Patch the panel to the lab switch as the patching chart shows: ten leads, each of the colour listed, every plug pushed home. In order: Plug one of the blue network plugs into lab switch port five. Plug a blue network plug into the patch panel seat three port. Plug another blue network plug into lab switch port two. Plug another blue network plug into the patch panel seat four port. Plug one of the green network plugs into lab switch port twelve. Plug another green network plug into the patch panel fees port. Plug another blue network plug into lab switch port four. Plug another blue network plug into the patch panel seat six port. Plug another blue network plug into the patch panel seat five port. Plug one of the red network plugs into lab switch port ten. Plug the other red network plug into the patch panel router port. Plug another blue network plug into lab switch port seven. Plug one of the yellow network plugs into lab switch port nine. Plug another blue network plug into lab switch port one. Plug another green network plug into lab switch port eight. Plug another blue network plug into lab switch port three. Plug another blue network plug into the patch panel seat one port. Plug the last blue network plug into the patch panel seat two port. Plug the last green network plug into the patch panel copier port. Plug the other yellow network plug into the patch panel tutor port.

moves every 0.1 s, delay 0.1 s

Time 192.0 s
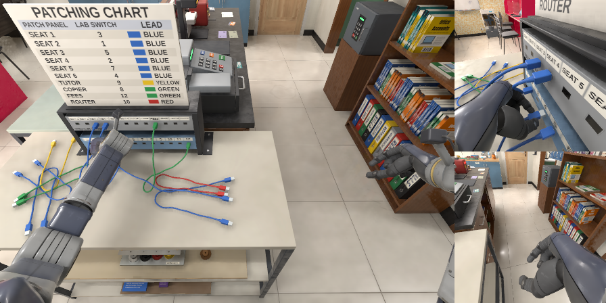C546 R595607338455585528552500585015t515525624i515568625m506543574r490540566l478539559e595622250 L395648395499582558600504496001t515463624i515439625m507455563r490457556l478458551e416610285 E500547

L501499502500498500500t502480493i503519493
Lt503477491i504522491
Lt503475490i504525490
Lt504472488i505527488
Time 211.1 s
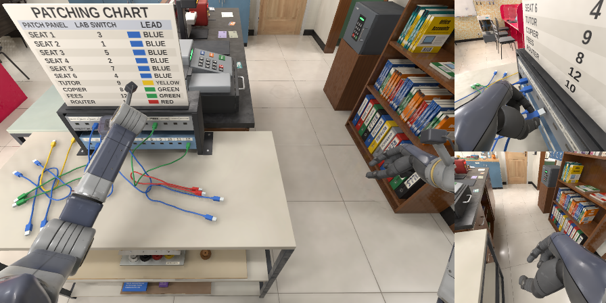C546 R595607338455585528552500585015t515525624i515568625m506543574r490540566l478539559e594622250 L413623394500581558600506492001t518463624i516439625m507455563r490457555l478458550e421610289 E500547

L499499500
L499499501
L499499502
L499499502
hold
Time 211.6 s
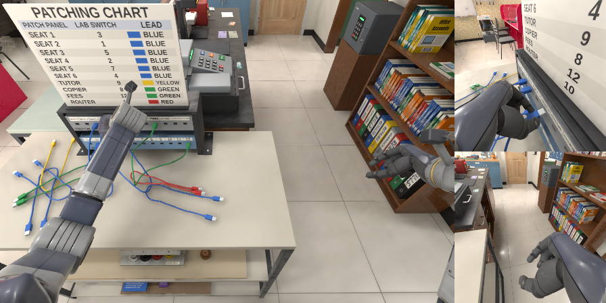C546 R595607338455585528552500585015t515525624i515568625m506543574r490540566l478539559e594622250 L412623395500581558600506493001t518463624i516439625m507455563r490457555l478458550e421609290 E500547

L500500499
hold
hold
hold
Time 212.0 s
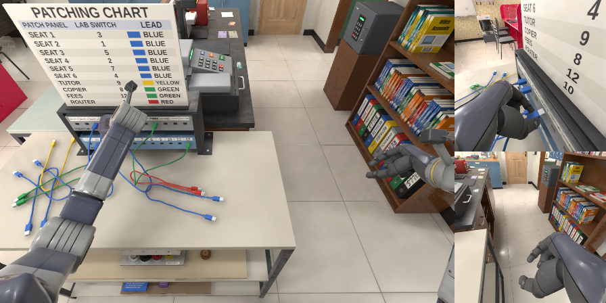C546 R595607338455585528552500585015t515525624i515568625m506543574r490540566l478539559e594622250 L412623395500581558600506492001t517463624i516439625m507455563r490457555l478458550e421609290 E500547

hold
hold
hold
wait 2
L500498499
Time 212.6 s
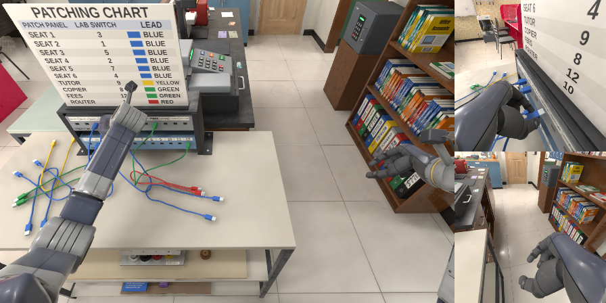C546 R595607338455585528552500585015t515525624i515568625m506543574r490540566l478539559e594622250 L412623395500581558600506492001t517463624i516439625m507455563r490457555l478458550e421609290 E500547

L500496500500499500500
hold
L500498501500499500500
L501499502500498500500
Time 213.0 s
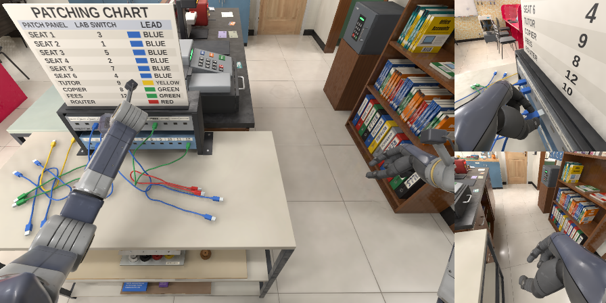C546 R595607338455585528552500585015t515525624i515568625m506543574r490540566l478539559e594622250 L412623395499581558600506494001t517463624i516439625m507455563r490457555l478458550e421609291 E500547

L501498502500497500500
L501498502t500486495i502515495
L501499501501499500500t501483493i503518493
Lt502480492i504521492
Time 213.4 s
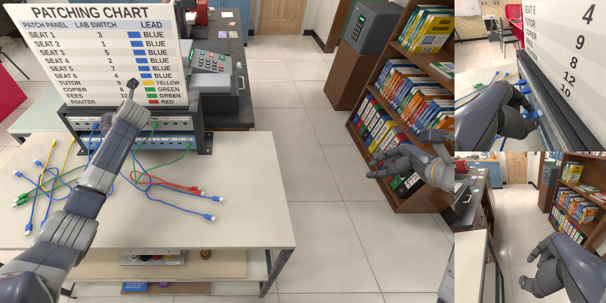C546 R595607338455585528552500585015t515525624i515568625m506543574r490540566l478539559e594623250 L413622396497582558600506497001t516463624i515439625m507455563r490457555l478458550e422607293 E500547

Lt502478490i504523490
Lt502475489i504526489
Lt503470485i506531485l500500501
L502499503500497500500t504465481i507536480
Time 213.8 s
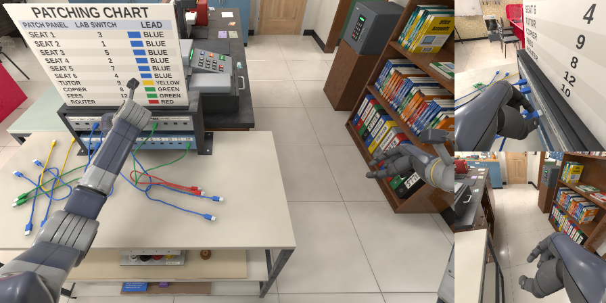C546 R595607338455585528552500585015t515525624i515568625m506543574r490540566l478539559e594622250 L413623396497581558600506497000t517462624i517439625m507455563r490457555l478458550e423608293 E500547

L504499506501493500500t505464480i507537479
L503498508t505463479i508537478
L502498510i508538478
L502499509500500500500
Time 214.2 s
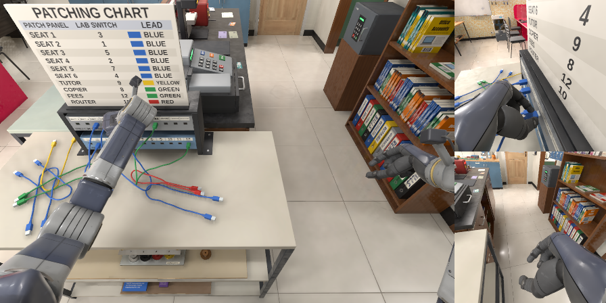C546 R595607338455585528552500585015t515525624i515568625m506543574r490540566l478539559e594623251 L413622398493581558600506504000t515461623i515439625m507455563r490457555l478458551e425605296 E500547

L501499505500501500500
L500500499501506500500
L499500495501510500500
L499499495500508500500
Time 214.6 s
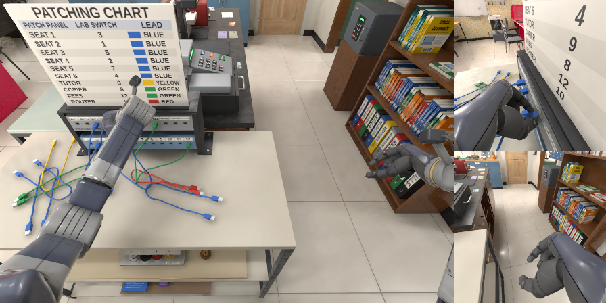C546 R595608338455585528552500585015t515525624i515568625m506543574r490540566l478539559e594622250 L413622398495581558600506500000t516461623i516439625m507455563r490457555l478458551e425605296 E500547

L500499496
hold
hold
Lt502481492i504521492
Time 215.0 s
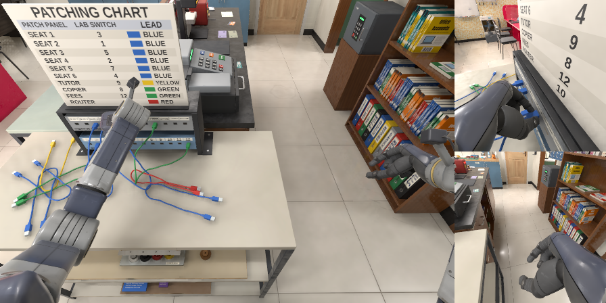C546 R595607338455585528552500585015t515525624i515568625m506543574r490540566l478539559e595622250 L413623397498581558600506495000t517461624i516439625m507455563r490457555l478458551e423607293 E500547

Lt499500500i500501500
Lt499501500i499499500
Lt499502500i499498500
Lt499503499i499497499
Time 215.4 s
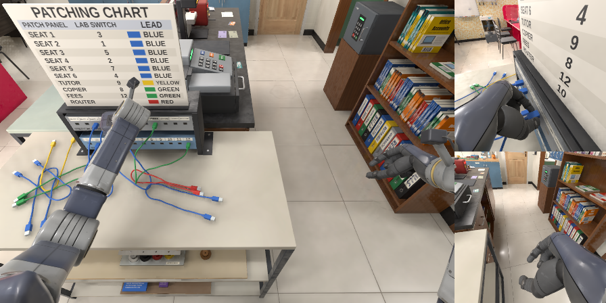C546 R595607338455585528552500585015t515525624i515568625m506543574r490540566l478539559e594623250 L413622397498581558600506495003t517463624i516436626m507455563r490457555l478458551e423607293 E500547

Lt499508500i499496499m500500502r500501502l500500501
Li499496499m500502506r500502506l501502505
Lt499506501i500498501m500503505r500501504l501501503
Lt499503501i500502501m500501507r500503504l501502505
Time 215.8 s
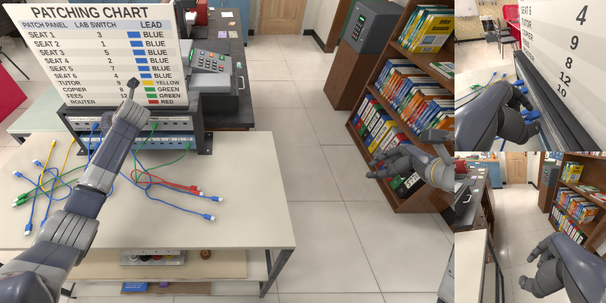C546 R595607338455585528552500585015t515525624i515568625m506543574r490540566l478539559e594623250 L413622397498581558600506495011t516470624i515432625m507456567r490459559l478459554e423607293 E500547

Lr500501505l501501504
L500498498m500499504e497497501
L500495496r500499503
L500488491m500500502r500500502l500500501
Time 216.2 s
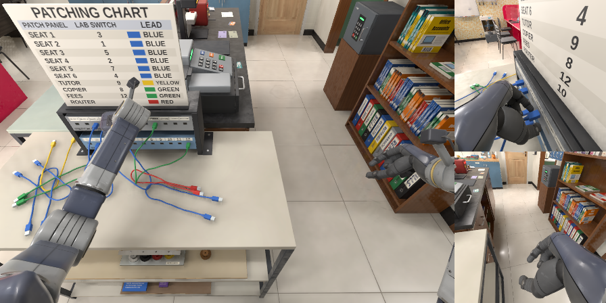C546 R595608338455585528552500585015t515525624i515568625m506543574r490540566l478539559e594623250 L413622397498581558600506495012t516472625i515434626m507457572r490460565l479461558e422607293 E500547

L500480484500502500500
L501476480500505500500t499501500i500499500r500500501
L502476478501508499500
L506483479501511499500t500502500i500498500
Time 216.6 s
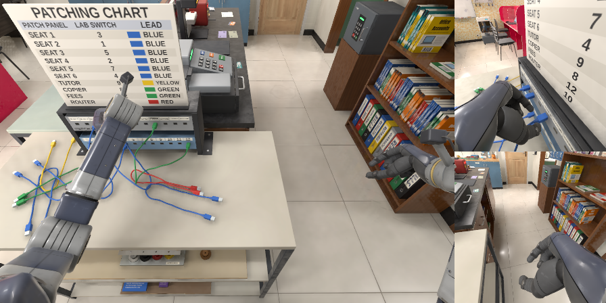C546 R595608338455585528552500585015t515525624i515568625m506543574r490540566l478539559e594623250 L414614390501581558599506490013t515473625i515434626m507457574r490460566l478461559e420608290 E500547

L512494480501514499500
L518503482501517499500e495515476
L522510483502518499500e498517474
L525512484502518498500e502517475
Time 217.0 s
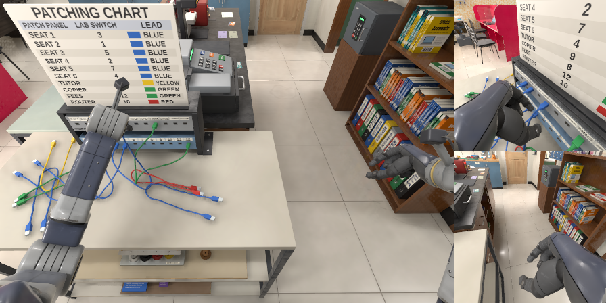C546 R595608338455585528552500585015t515525624i515568625m506543574r490540566l478539559e594623250 L420612382516580558595505468015t515474625i515432626m507457574r490460566l478461559e417614281 E500547

L527510486501518498500e503514478
L527506486501518499500e503511481
L528504485501518498500e503510483
L528502485501518498500e502508484
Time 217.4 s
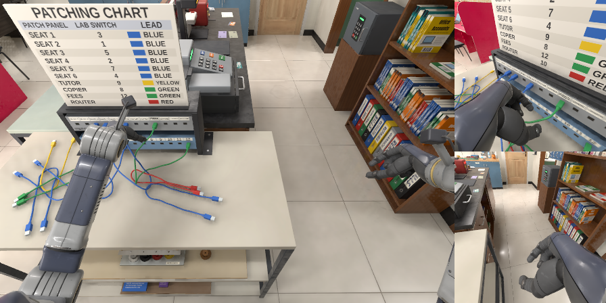C546 R595608338455585528552500585015t515525624i515568625m506543574r490540566l478539559e594622250 L433616376533578553582504444015t515474625i515432626m507457574r490460566l478461559e418620271 E500547

L528501485501519498500
L527501484501519498500
L527503484501518498500
L526506485501518498500
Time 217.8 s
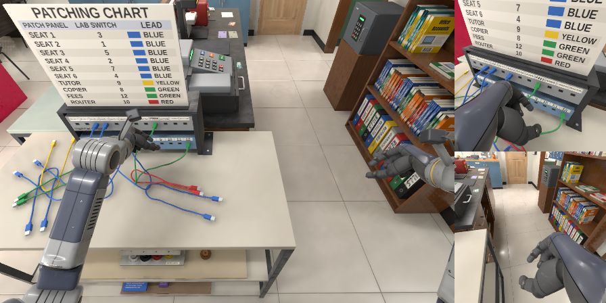C546 R595608338455585528552500585015t515525624i515568625m506543574r490540566l478539559e594623250 L446617369548577543564503423015t515474625i515432626m507457574r490460566l478461559e420624265 E500547

L525512486500518498500
L523518487500518498500
L522523489500518498500e502504488
L521526490500518498500
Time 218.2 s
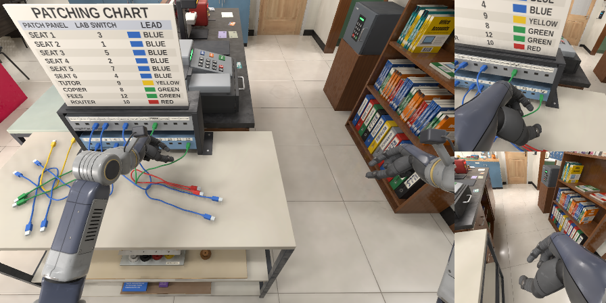C546 R595608338455585528552500585015t515525624i515568625m506543574r490540566l478539559e594623250 L458623363560575528540502409015t515474625i515432626m507457574r490460566l478461559e422627259 E500547

L521526490500518497500
L521525489500518498500
L521526489500518498500
L520526489500518498500
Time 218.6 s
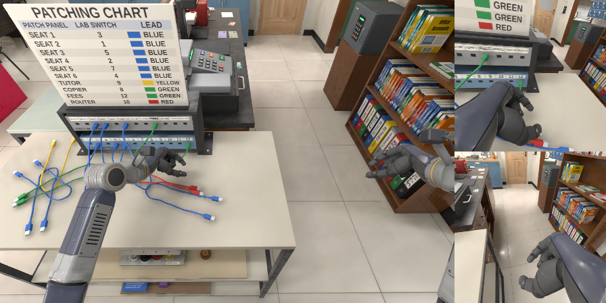C546 R595608338455585528552500585015t515525624i515568625m506543574r490540566l478539559e594622250 L468635358568573510514501401015t515474625i515432626m507457574r490460566l478461559e423628255 E500547

L520525489499518498500
L519525490499517499500
L517525492500514499500
L513524494500509499500
